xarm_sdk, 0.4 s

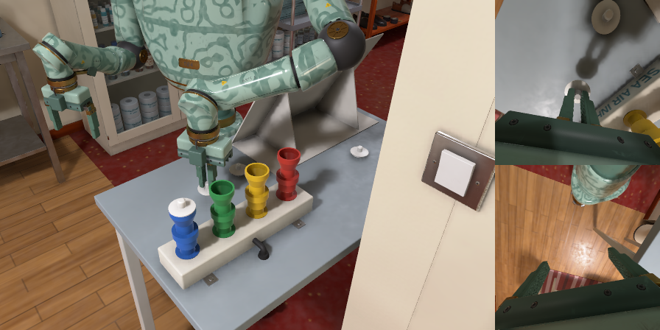R 332 -250 84, 0 0 -100, 0 100 0, 110. L 391 155 61, 0 0 -100, 3 100 0, 13. Base. Camera 1072 511 675, -75 -28 -60, -35 94 -1
right.set_servo_cartesian([331.8, -249.7, 83.6, -180.0, 0.0, 180.0])
right.set_gripper_position(850)
left.set_servo_cartesian([391.4, 155.4, 60.6, 179.9, 0.2, 178.4])
left.set_gripper_position(99)
base.move(0.0, 0.0, 0.0)

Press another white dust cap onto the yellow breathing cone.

right.set_servo_cartesian([331.9, -249.7, 83.5, -180.0, 0.0, 180.0])
left.set_servo_cartesian([392.8, 157.2, 85.6, 179.9, 0.3, 178.4])
left.set_gripper_position(52)
